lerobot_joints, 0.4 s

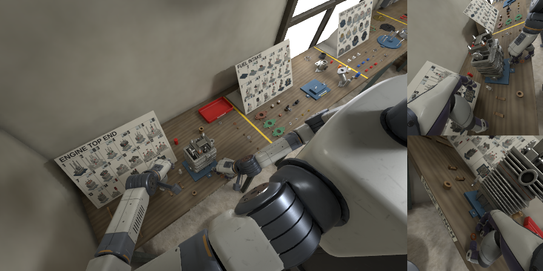R joints 22 16 -89 86 -12 -53 70, 337 58 -1, 0 0 -100, 88 47 0, 14, tips 17 26 106, 17 67 108, 6 43 74, -10 40 66, -21 39 60. L joints 18 72 -54 109 72 -30 -20, 417 297 169, 0 0 -100, -67 74 0, 81, tips 15 2 124, 24 -95 125, 6 -95 125, -10 -40 66, -21 -39 59. Torso joints 938. Base. Camera 88 344 950, 44 -31 -84, -58 -82 0
{"right_j1.pos": 22.4, "right_j2.pos": 15.9, "right_j3.pos": -88.7, "right_j4.pos": 85.6, "right_j5.pos": -12.3, "right_j6.pos": -53.2, "right_j7.pos": 70.0, "right_grip.pos": 14, "right_thumb_x.pos": 17.4, "right_thumb_y.pos": 26.5, "right_thumb_z.pos": 106.5, "right_index_x.pos": 17.4, "right_index_y.pos": 67.3, "right_index_z.pos": 107.9, "right_middle_x.pos": 6.3, "right_middle_y.pos": 43.3, "right_middle_z.pos": 74.4, "right_ring_x.pos": -9.6, "right_ring_y.pos": 40.4, "right_ring_z.pos": 66.1, "right_little_x.pos": -21.3, "right_little_y.pos": 39.3, "right_little_z.pos": 59.6, "left_j1.pos": 18.3, "left_j2.pos": 71.8, "left_j3.pos": -53.9, "left_j4.pos": 109.1, "left_j5.pos": 72.4, "left_j6.pos": -29.6, "left_j7.pos": -19.8, "left_grip.pos": 85, "left_thumb_x.pos": 15.0, "left_thumb_y.pos": 1.6, "left_thumb_z.pos": 124.4, "left_index_x.pos": 23.5, "left_index_y.pos": -94.8, "left_index_z.pos": 125.4, "left_middle_x.pos": 6.1, "left_middle_y.pos": -94.9, "left_middle_z.pos": 125.4, "left_ring_x.pos": -10.4, "left_ring_y.pos": -40.4, "left_ring_z.pos": 65.8, "left_little_x.pos": -21.4, "left_little_y.pos": -39.1, "left_little_z.pos": 59.3, "t1.pos": 938.2, "forward.pos": 0.0, "left.pos": 0.0, "turn_left.pos": 0.0}

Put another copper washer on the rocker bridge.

{"right_j1.pos": 22.2, "right_j2.pos": 15.8, "right_j3.pos": -88.6, "right_j4.pos": 85.1, "right_j5.pos": -12.6, "right_j6.pos": -52.9, "right_j7.pos": 70.1, "right_grip.pos": 9, "right_thumb_x.pos": 17.4, "right_thumb_y.pos": 31.5, "right_thumb_z.pos": 106.5, "right_index_x.pos": 17.3, "right_index_y.pos": 62.3, "right_index_z.pos": 107.9, "right_middle_x.pos": 6.3, "right_middle_y.pos": 43.3, "right_middle_z.pos": 74.5, "right_ring_x.pos": -9.6, "right_ring_y.pos": 40.4, "right_ring_z.pos": 66.2, "right_little_x.pos": -21.3, "right_little_y.pos": 39.3, "right_little_z.pos": 59.7, "left_j1.pos": 18.3, "left_j2.pos": 71.8, "left_j3.pos": -53.9, "left_j4.pos": 109.2, "left_j5.pos": 72.4, "left_j6.pos": -29.6, "left_j7.pos": -19.8, "left_grip.pos": 85, "left_thumb_x.pos": 15.1, "left_thumb_y.pos": 1.9, "left_thumb_z.pos": 124.7, "left_index_x.pos": 23.5, "left_index_y.pos": -94.9, "left_index_z.pos": 125.4, "left_middle_x.pos": 6.1, "left_middle_y.pos": -94.7, "left_middle_z.pos": 125.3, "left_ring_x.pos": -10.4, "left_ring_y.pos": -40.3, "left_ring_z.pos": 65.4, "left_little_x.pos": -20.7, "left_little_y.pos": -38.6, "left_little_z.pos": 59.5, "t1.pos": 938.2, "forward.pos": 0.0, "left.pos": 0.2, "turn_left.pos": 0.0}
